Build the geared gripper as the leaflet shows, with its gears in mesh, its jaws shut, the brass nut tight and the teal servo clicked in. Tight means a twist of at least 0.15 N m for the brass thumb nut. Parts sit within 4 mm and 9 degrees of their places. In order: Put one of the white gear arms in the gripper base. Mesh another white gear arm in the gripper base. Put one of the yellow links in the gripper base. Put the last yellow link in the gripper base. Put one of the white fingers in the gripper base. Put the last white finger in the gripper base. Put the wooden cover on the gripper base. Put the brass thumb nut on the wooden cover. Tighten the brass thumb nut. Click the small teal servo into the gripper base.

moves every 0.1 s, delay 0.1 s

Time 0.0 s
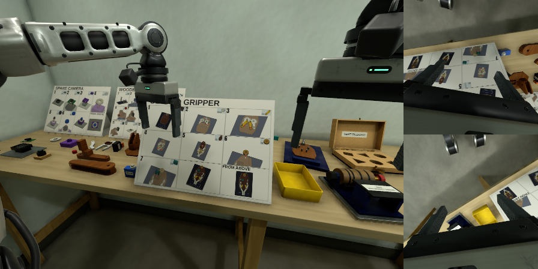C521 R552528301500600500416500555110e590505250 L471537350500600500416500554110e416495305 E533522

hold
R500499500 L500499500
R500495500e500495500 L500495500e500495500
R500489500e500489500 L500489500e500489500
R500485500e500484500 L500485500e500484500
R500481500e500481500 L500481500e500481500
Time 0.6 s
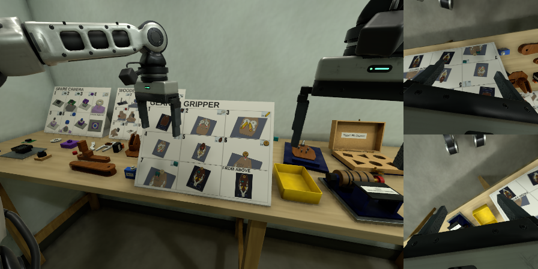C522 R552528301500600500416500555110e590505250 L471537350500600500416500554110e416495305 E533522

R500477500e499478500 L500477500e500479500
R500474500e498477500 L500475500e501477499
R500476500e499478500 L500476500e501478499
R500479500e500479500 L500478500e500479500
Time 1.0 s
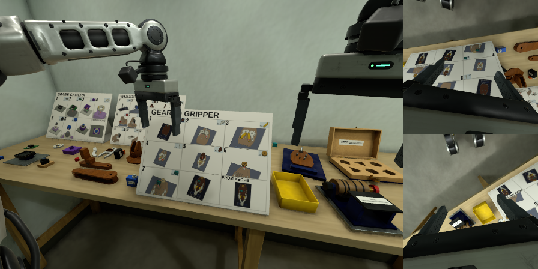C521 R552526301500600500416500555110e590504250 L471536350500600500416500554110e416494305 E533522

R500480500e500479500 L500480500e500480500
R500480500e500480500 L500480500e500480500
R500481500e500481500 L500481500e500480500
R500480500e500480500 L500480500e500480500
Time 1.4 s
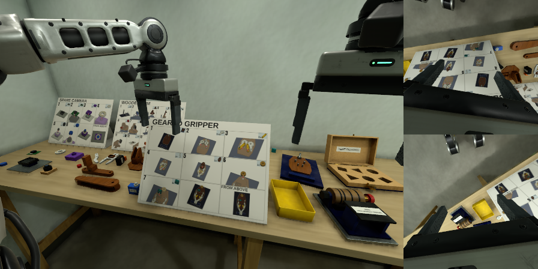C521 R552526301500600500416500555110e590504250 L471535350500600500416500554110e416494305 E533522

R500480500e500480500 L500481500e500480500
R500480500e500480500 L500480500e500480500
R500481500e500481500 L500480500e500481500
R500482500e500481500 L500481500e500481500
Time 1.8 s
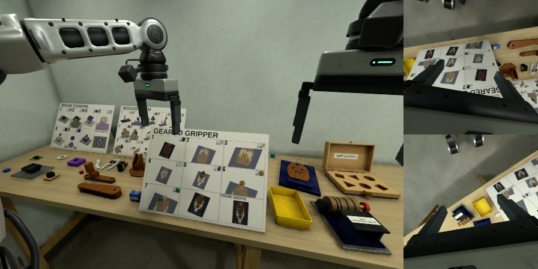C521 R552526301500600500416500555110e590504250 L471535350500600500416500554110e416494305 E533522

R500481500e500481500 L500481500e500481500
R500481500e500481500 L500482500e500481500
R500481500e500481500 L500481500e500481500
R499481500e500481500 L500481500e500481500
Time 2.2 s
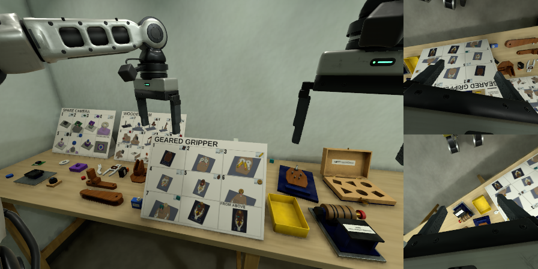C521 R552526301500600500416500555110e590504250 L471535350500600500416500554110e416494305 E533522

R500481500e500481500 L500481500e500481500
R500481500e500481500 L500482500e500481500
R500482500e501481500 L500482500e499481501
R500481500e501480500 L500480500e499480501
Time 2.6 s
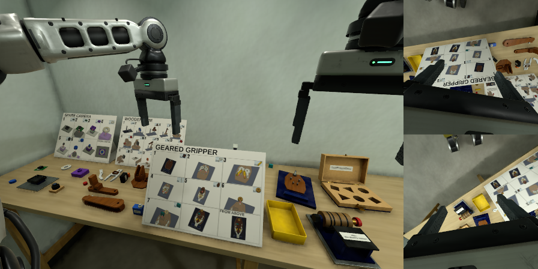C521 R552526301500600500416500555110e590504250 L471535350500600500416500554110e416494305 E533522

R500481500e501480500 L500481500e499480500
R500484500e502482500 L500484500e499481500
R500489500e502487500 L500489500e499486500
R500494500e501493500 L500494500e499493500
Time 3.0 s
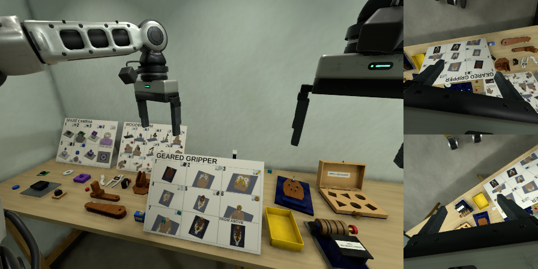C521 R551527301500600500416500555110e590505250 L471536350500600500416500554110e416495305 E533522

hold
hold
hold
hold
R512500484e515493481
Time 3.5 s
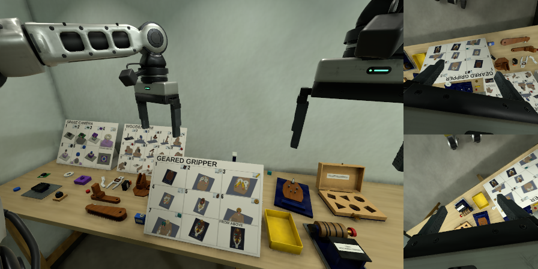C521 R552528301500600500416500555110e590505250 L471537350500600500416500554110e416495305 E533522

R525501467e528485460
R535500455e532482445
R538499449e529482436
R539499448e524485431
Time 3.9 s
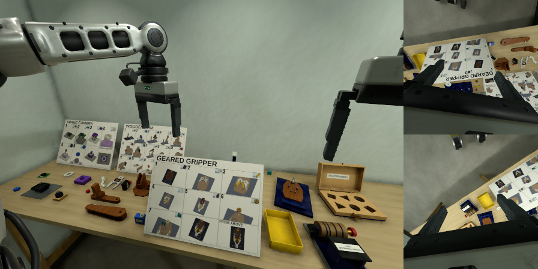C521 R561528289500600500416500555110e600500235 L471537350500600500416500554110e416495305 E533522

R540499447e521498436
R541499447e518507438
R541499447e515513441
R539498449e510515445
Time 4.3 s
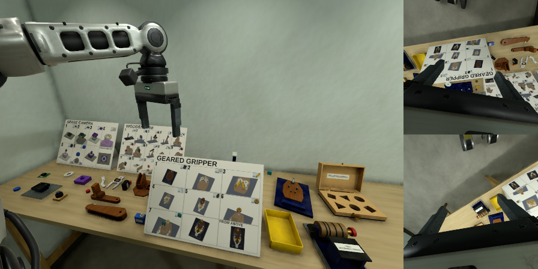C521 R578528266500600501416499555110e610498206 L471537350500600500416500554110e416495305 E533522

R536499453e506518452
R530499460e502516460
R524499469e497509467
R513499482e496502480
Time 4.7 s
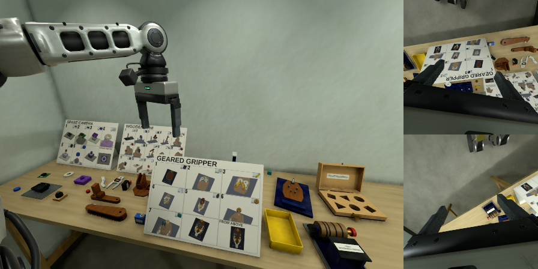C521 R594528246499600501416499555110e613506184 L471537350500600500416500554110e416495305 E533522

R504499494
R501500500
hold
hold
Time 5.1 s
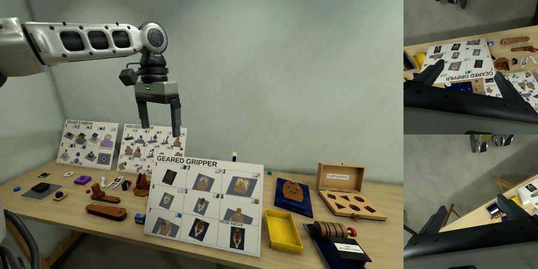C521 R597528241500600500416500555110e612507179 L471537350500600500416500554110e416495305 E533522

hold
R500499500
hold
R501499500
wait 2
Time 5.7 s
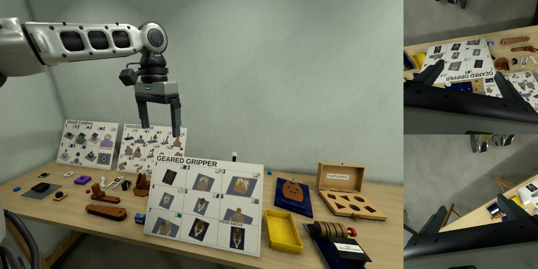C521 R597528241500600500416500555110e612507179 L471537350500600500416500554110e416495305 E533522

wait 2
L498500500500499500500
L494499501500498500500
L490499501501497500500
L487498502501496499500e491501493
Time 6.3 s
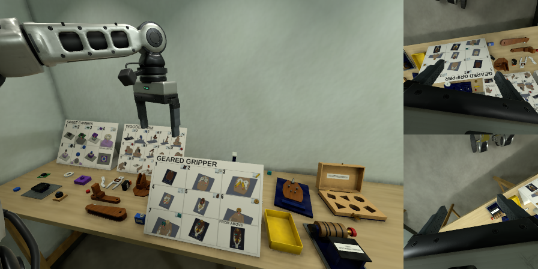C521 R597528241500600500416500555110e612507179 L470537350500600500415500553110e415495305 E533522

L484498502501495499500e490501492
L480498502501494499500e488503491
L477499501501493499500e486505490
L475500501501493499500e484507489
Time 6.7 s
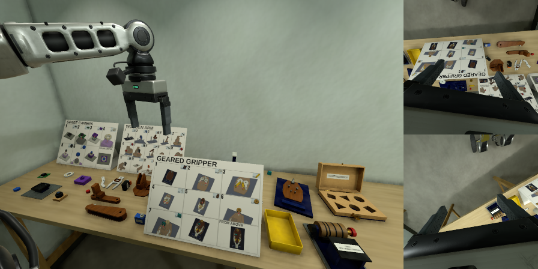C521 R597528241500600500416500555110e612507179 L463536351501600502412500547110e411496302 E533522

L474501500501492498500e483509489
L473503499501491498500e482511489
L473505498500492498500e482513489
L474508498499492497500e483516489
